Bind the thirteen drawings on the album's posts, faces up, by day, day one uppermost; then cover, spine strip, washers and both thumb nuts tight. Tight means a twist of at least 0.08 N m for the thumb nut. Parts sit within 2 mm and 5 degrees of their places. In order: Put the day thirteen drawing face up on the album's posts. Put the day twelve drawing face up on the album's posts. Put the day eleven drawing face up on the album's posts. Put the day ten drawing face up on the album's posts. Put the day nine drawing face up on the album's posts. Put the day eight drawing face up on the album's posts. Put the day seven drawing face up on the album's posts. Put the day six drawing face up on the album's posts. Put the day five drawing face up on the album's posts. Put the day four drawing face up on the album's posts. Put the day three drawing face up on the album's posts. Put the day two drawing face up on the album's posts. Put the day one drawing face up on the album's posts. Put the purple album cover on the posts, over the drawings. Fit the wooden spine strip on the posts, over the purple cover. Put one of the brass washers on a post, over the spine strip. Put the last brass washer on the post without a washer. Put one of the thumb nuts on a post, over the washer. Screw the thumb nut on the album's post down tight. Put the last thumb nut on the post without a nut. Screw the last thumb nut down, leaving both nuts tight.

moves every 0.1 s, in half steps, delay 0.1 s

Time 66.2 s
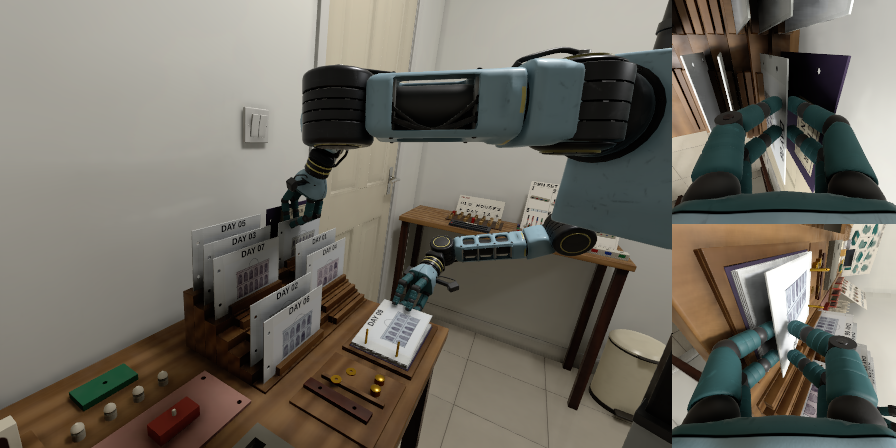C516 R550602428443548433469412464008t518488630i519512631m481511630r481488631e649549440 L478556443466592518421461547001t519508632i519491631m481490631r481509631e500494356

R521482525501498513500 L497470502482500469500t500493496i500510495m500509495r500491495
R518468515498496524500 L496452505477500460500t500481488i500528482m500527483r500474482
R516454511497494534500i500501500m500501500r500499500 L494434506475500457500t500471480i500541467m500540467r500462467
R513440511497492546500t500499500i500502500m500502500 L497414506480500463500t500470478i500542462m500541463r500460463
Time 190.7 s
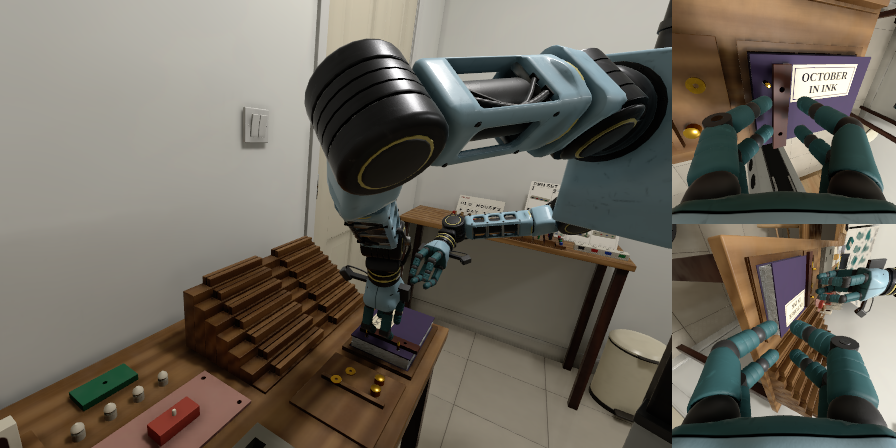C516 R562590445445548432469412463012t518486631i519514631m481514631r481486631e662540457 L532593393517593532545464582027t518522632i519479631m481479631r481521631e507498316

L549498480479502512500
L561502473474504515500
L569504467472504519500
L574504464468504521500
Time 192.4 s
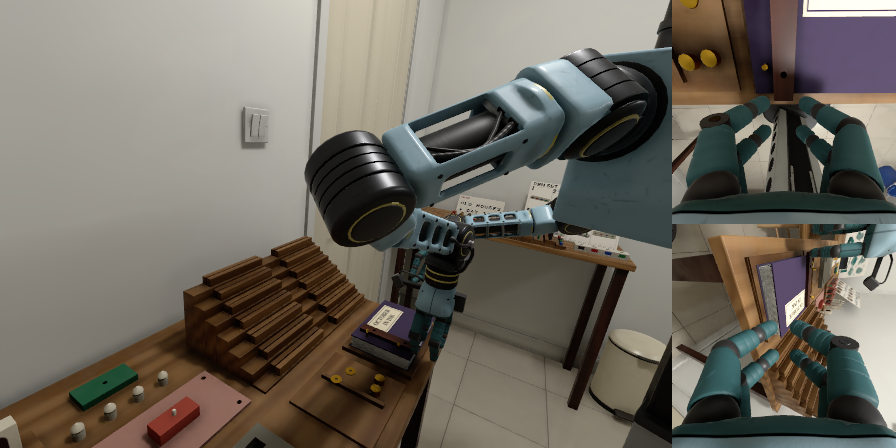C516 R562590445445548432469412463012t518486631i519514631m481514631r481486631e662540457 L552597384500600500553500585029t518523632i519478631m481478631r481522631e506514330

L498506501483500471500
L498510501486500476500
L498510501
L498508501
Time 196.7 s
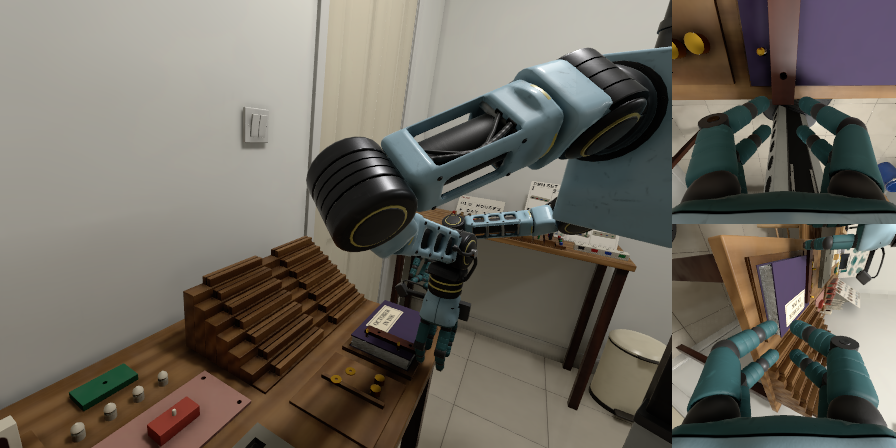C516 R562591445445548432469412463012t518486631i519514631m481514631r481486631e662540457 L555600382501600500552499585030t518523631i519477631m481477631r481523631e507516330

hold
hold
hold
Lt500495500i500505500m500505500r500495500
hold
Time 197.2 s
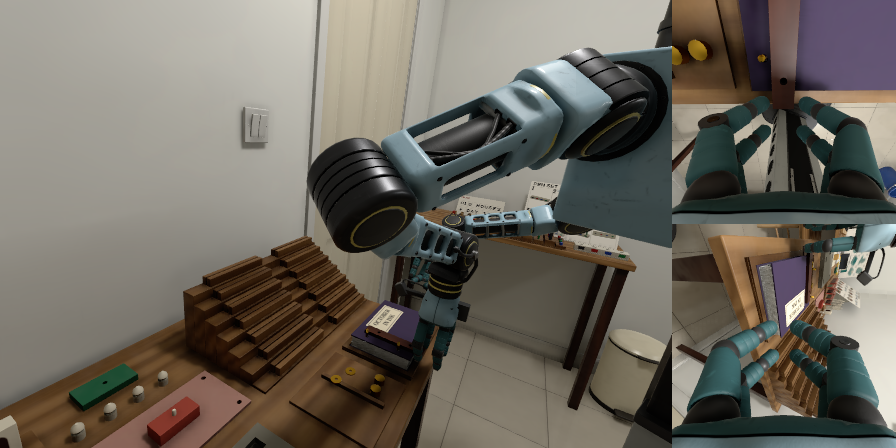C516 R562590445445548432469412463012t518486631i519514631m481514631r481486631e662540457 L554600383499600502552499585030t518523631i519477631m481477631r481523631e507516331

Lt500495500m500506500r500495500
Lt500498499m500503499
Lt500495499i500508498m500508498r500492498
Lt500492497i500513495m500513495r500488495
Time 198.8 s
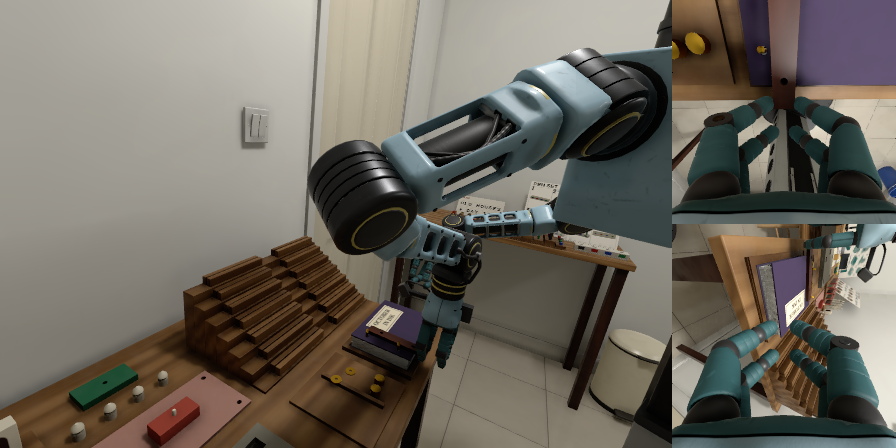C516 R562591445445548432469412463012t518486631i519514631m481514631r481486631e662540457 L556601381499600502552499585019t518517631i519482631m481487630r481514630e507516330

L532498479t500495498i500507498m500503499r500497499
L529498483t500496499i500506498m500500501r500500501
L524498486t500498500i500503500m500499501r500501501
L517500490t500500501i500501500m500499500r500501500
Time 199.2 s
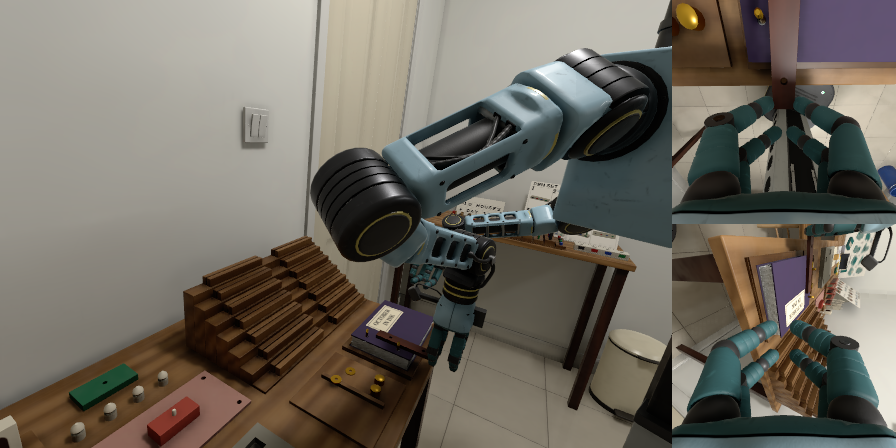C516 R562590445445548432469412463012t518486631i519514631m481514631r481486631e662540457 L560600379499600502552499585018t518517631i519482631m481490629r481511629e508518330

Lt500502500i500498500m500497500r500503500
Lt500504500i500496500m500495500r500505500
L503500498t500506499i500494499m500491500r500508500
Li500496500m500491501r500508501
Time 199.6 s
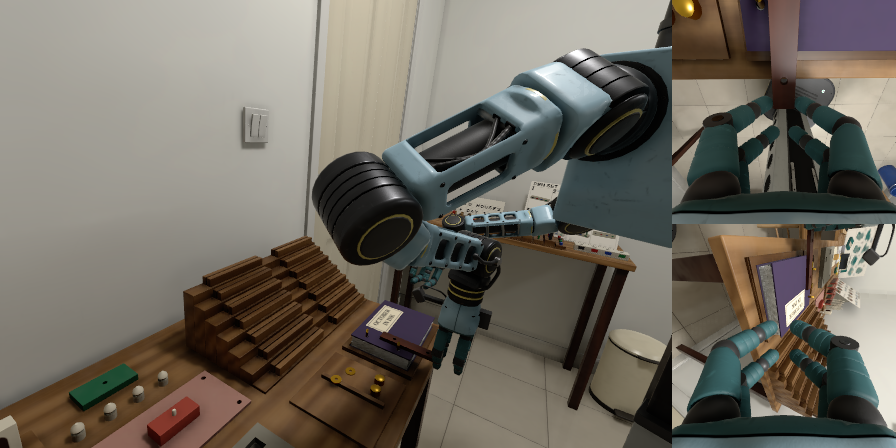C516 R562590445445548432469412463012t518486631i519514631m481514631r481486631e662540457 L562601378499600502552499585024t518520631i519480631m481486629r481514629e509519330

Li500498500r500507501
Lm500495501
Lm500497501r500503501
Lt500499500
hold
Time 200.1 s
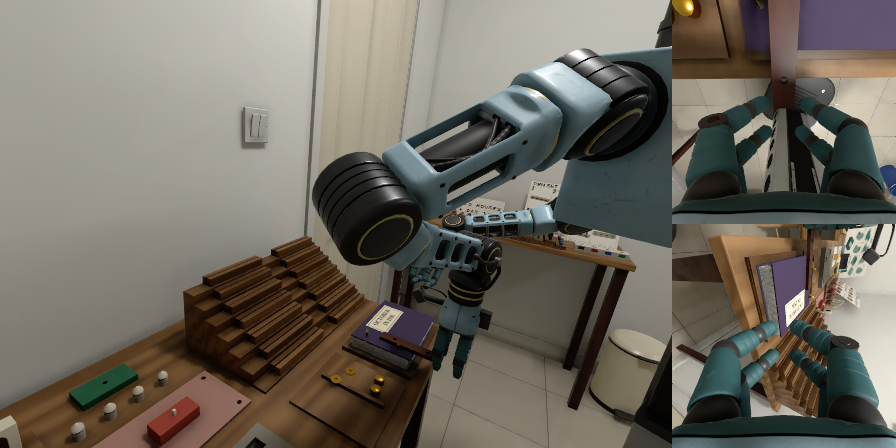C516 R562590445445548432469412463012t518486631i519514631m481514631r481486631e662540457 L562601378499600502552499585030t518523631i519477631m481478631r481522631e509519330

L500498500
L495498503
L486498508
L476500514
L466502520
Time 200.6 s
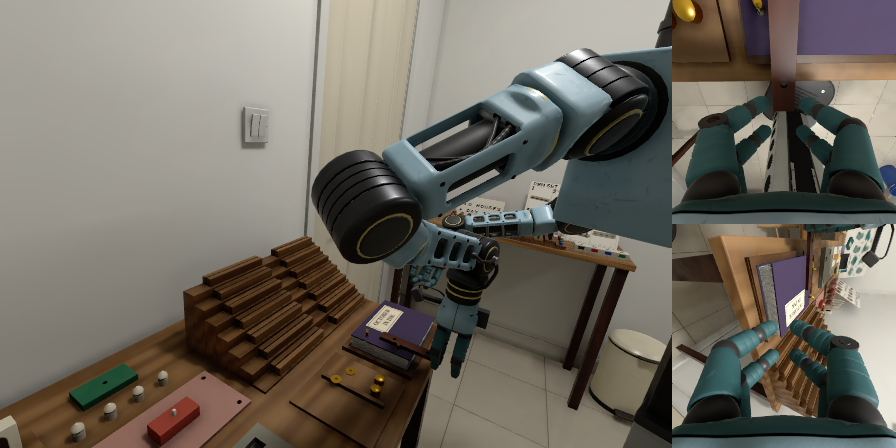C516 R562590445445548432469412463012t518486631i519514631m481514631r481486631e662540457 L561600378499600502552499585030t518523631i519477631m481477631r481523631e509519330

L464502521
L464500521
L472500516
L484498509
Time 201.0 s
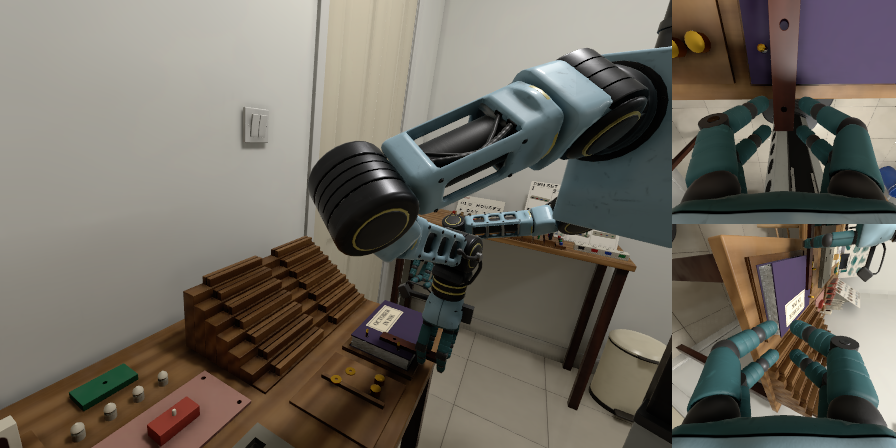C516 R562591445445548432469412463012t518486631i519514631m481514631r481486631e662540457 L555601382499600501552499585030t518523631i519477631m481477631r481523631e508517330

hold
hold
L500500500
hold
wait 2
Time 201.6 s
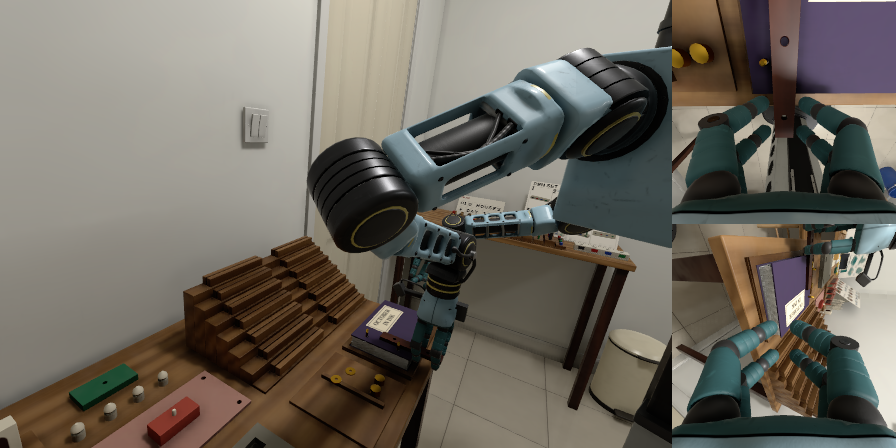C516 R562591445445548432469412463012t518486631i519514631m481514631r481486631e662540457 L553601383499600502552499585030t518523631i519477631m481477631r481523631e507516330

Lt500496500i500505500m500505500r500495500
L502500499
Lt500496500i500505500
Lt501500500i500501500m500501500r500499500
Lt500496499i500508498m500507498r500493498
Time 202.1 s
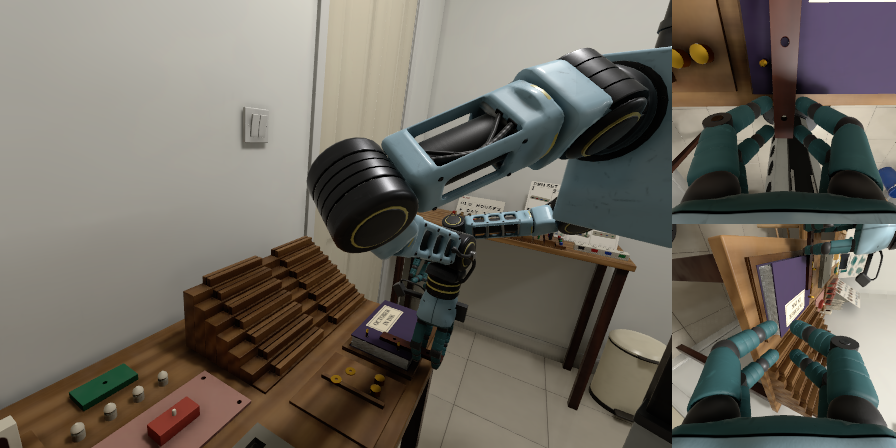C516 R562590445445548432469412463012t518486631i519514631m481514631r481486631e662540457 L553601383499600502552499585021t518519631i519481631m481481631r481519631e507516330

Lt500490497i500517494m500517494r500483494
L503500501t500483493i500525488m500525488r500475488
L503498501
L502494499m500523489
L502486499t500486494r500477489
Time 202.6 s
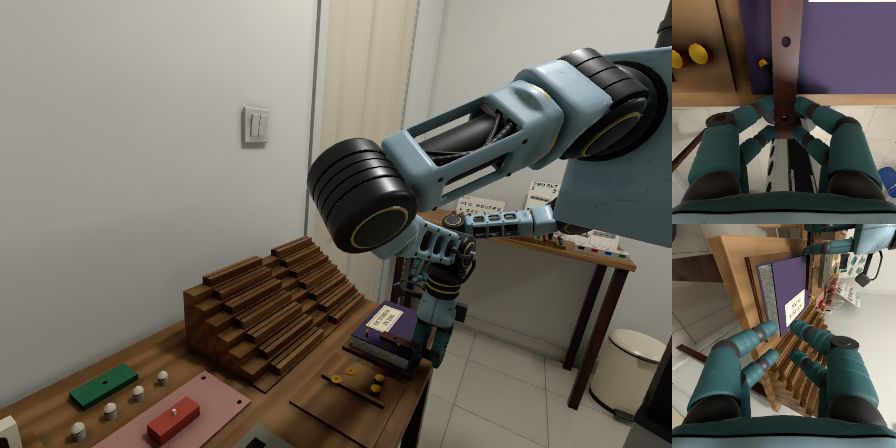C516 R562590445445548432469412463012t518486631i519514631m481514631r481486631e662540457 L553601383499600502552499585016t519516630i519484630m481484630r481516630e507516330

L500474500
L497464502
L487464510
L475470517
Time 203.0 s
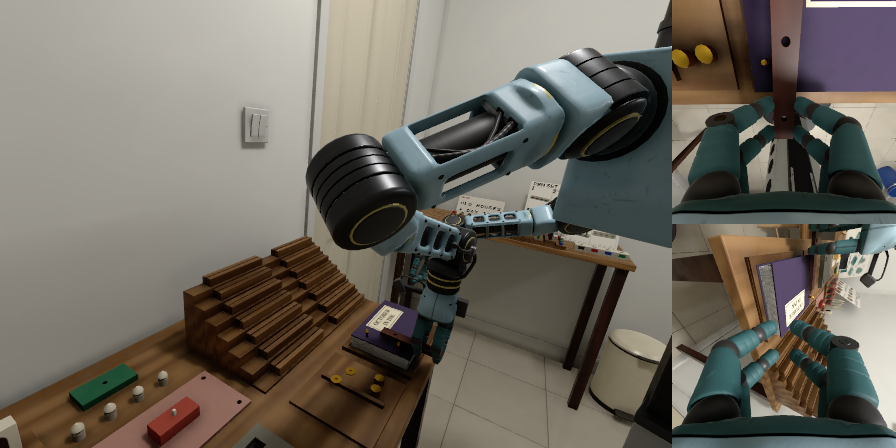C516 R562590445445548432469412463012t518486631i519514631m481514631r481486631e662540457 L553598383499600502552499585016t519516630i519484630m481484630r481516630e507514330

L461480525
L449488532
L445496537
L446498539500498500500
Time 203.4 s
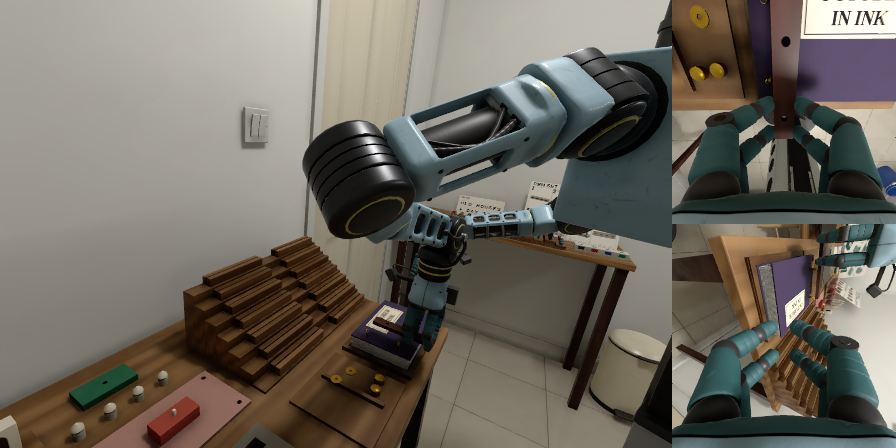C516 R562591445445548432469412463012t518486631i519514631m481514631r481486631e662540457 L548594386499600501552499585016t519516630i519484630m481484630r481516630e506512329

L457498530
L471498522
L484498512500500500500
hold
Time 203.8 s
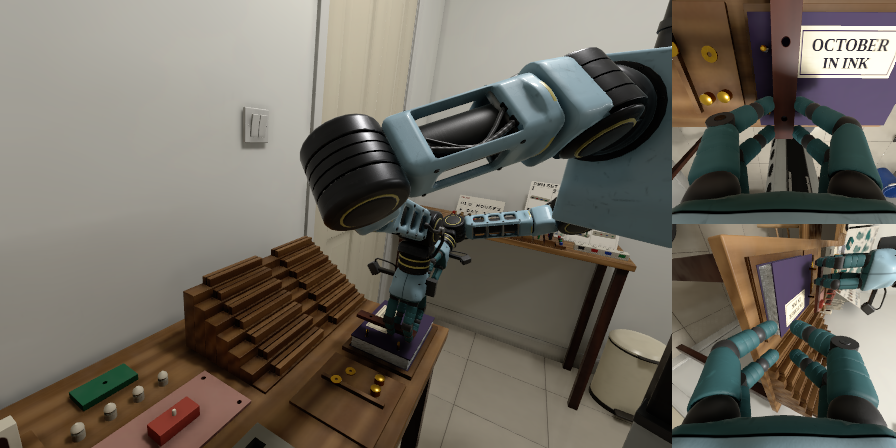C516 R562591445445548432469412463012t518486631i519514631m481514631r481486631e662540457 L540594391499600501552499586016t519516630i519484630m481484630r481516630e505510330

hold
hold
hold
L501498495
L501498490
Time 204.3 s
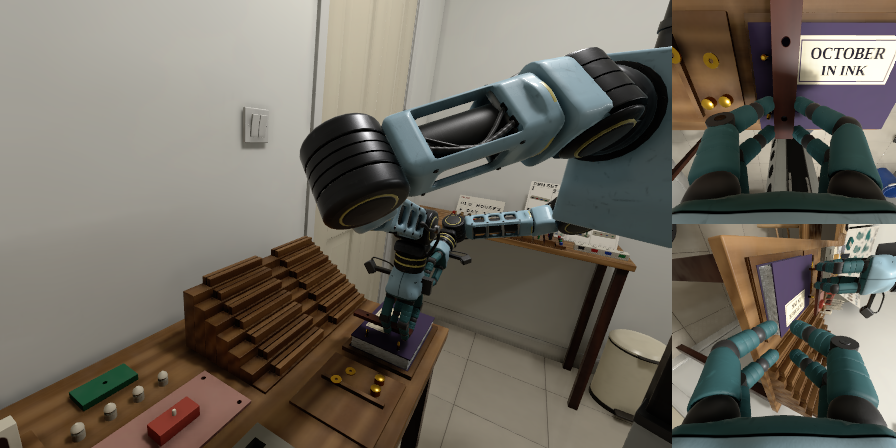C516 R562591445445548432469412463012t518486631i519514631m481514631r481486631e662540457 L539594392500600501552499585016t519516630i519484630m481484630r481516630e505510330

L501498478500498500500
L502498471500496500500
L501500467
L502500471
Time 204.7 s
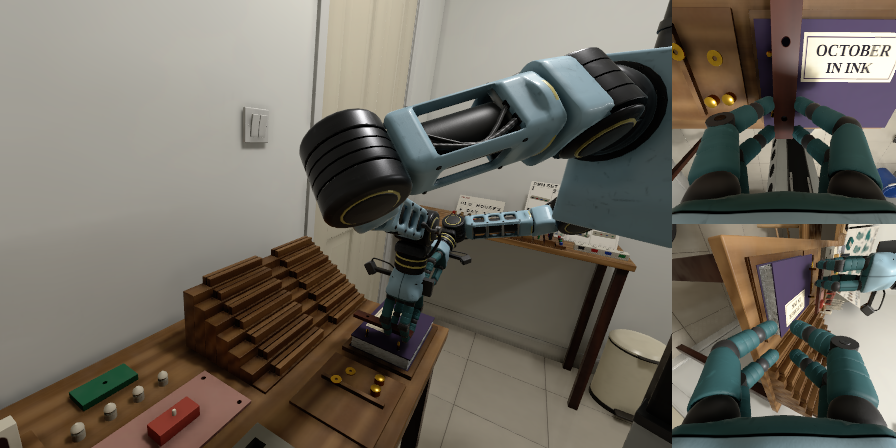C516 R562591445445548432469412463012t518486631i519514631m481514631r481486631e662540457 L539594390499600501551499586016t519516630i519484630m481484630r481516630e505509328

L500504481498498501500
L501508490
L501514495
L501516497
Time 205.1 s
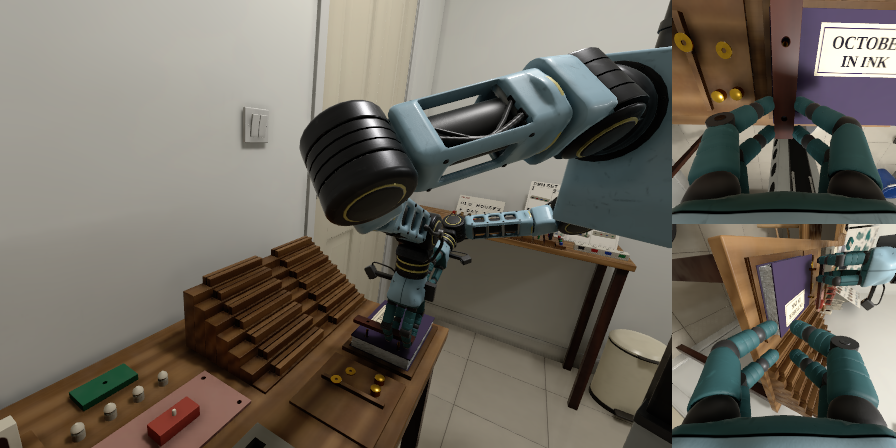C516 R562590445445548432469412463012t518486631i519514631m481514631r481486631e662540457 L539594386499600501550500587016t519516630i519484630m481484630r481516630e505508326

L502518499
L502518499
L502518499
L502514499
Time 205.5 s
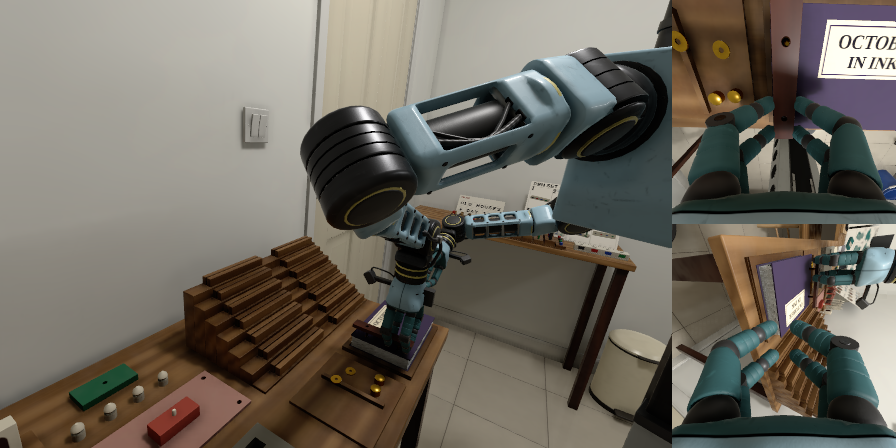C516 R562590445445548432469412463012t518486631i519514631m481514631r481486631e662540457 L539597386499600500550500587016t519516630i519484630m481484630r481516630e506509327

L502510499
L502506499
hold
hold
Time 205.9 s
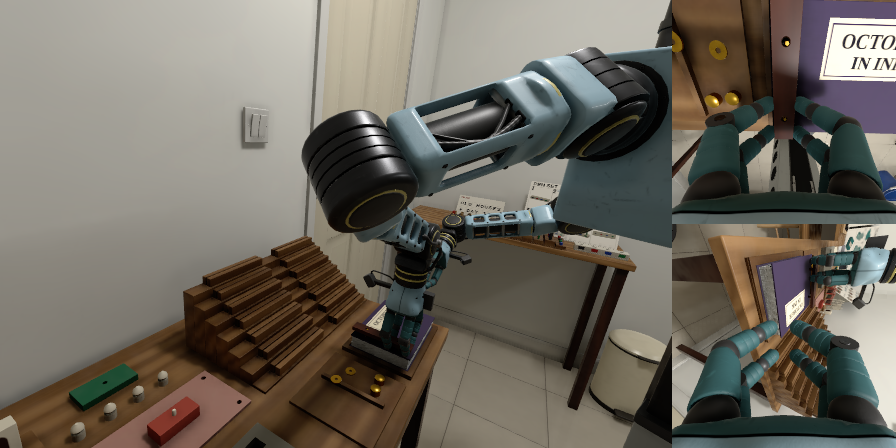C516 R562590445445548432469412463012t518486631i519514631m481514631r481486631e662540457 L539599386499600501550500587016t519516630i519484630m481484630r481516630e506510327

L502502499
L502500499
hold
L503500501
hold
L503502501
L503504501
L504506500
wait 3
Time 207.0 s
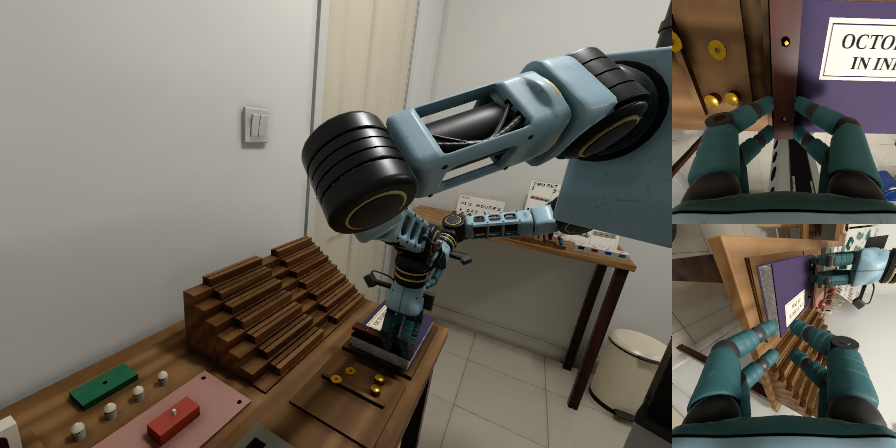C516 R562590445445548432469412463012t518486631i519514631m481514631r481486631e662540457 L539599386499600501550500587016t519516629i519484630m481484630r481516630e506510327

L502504499
L502502499
L502498499
L503496501
L503494501
hold
L503494501
hold
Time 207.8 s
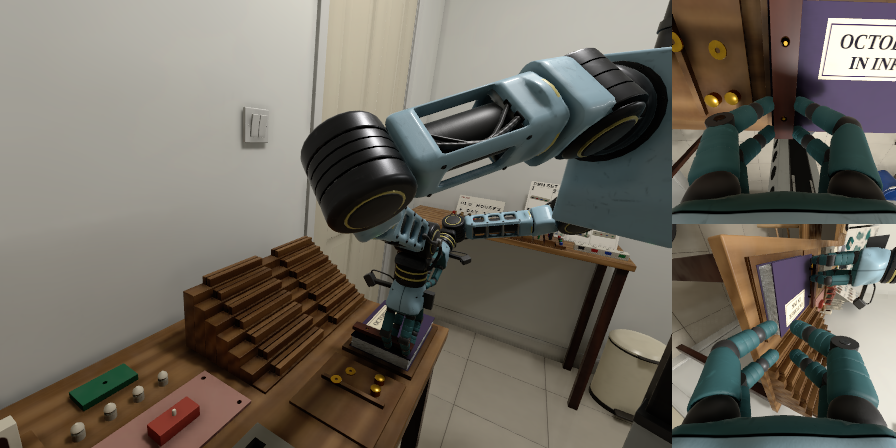C516 R562590445445548432469412463012t518486631i519514631m481514631r481486631e662540457 L539598387499600500550500587016t519516630i519484630m481484630r481516630e506510327

hold
L502498499
hold
L502500499
L502502499
L502504499
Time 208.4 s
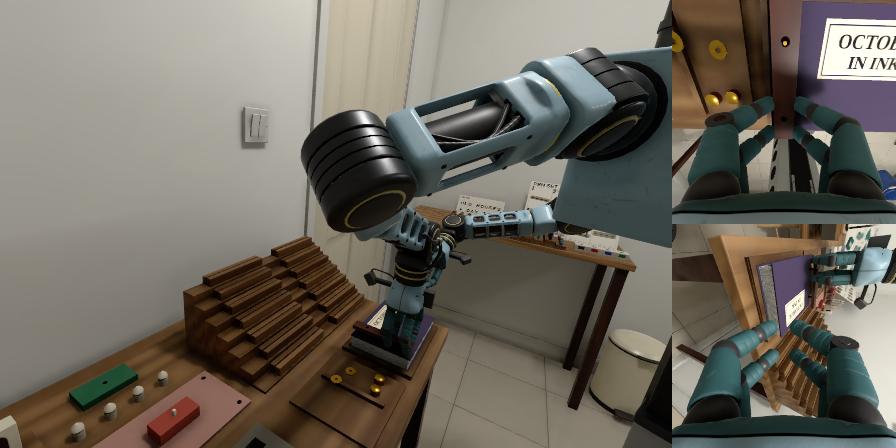C516 R562590445445548432469412463012t518486631i519514631m481514631r481486631e662540457 L539598387499600501550500587016t519516630i519484630m481484630r481516630e506510327

L502506499
L503506501t500487495m500524488
L503506501
hold
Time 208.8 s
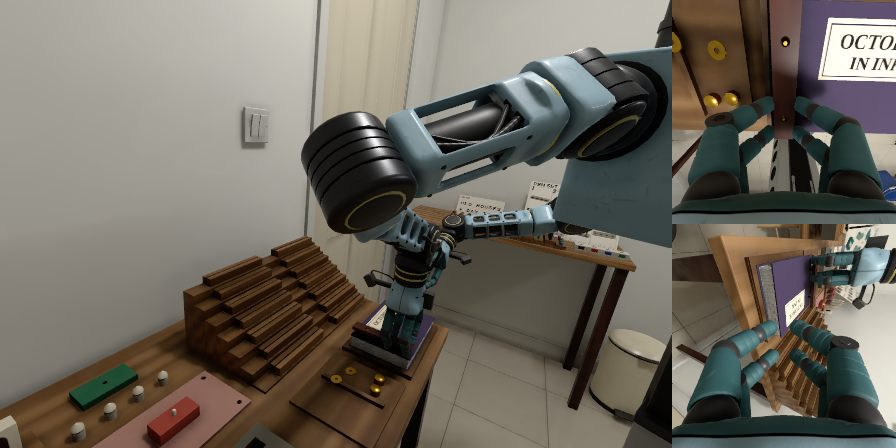C516 R562590445445548432469412463012t518486631i519514631m481514631r481486631e662540457 L539599387499600501550500587016t519516630i519484630m481484630r481516630e506510327

hold
hold
L502502499
L502500499
L502498499
L502496499
L503496498
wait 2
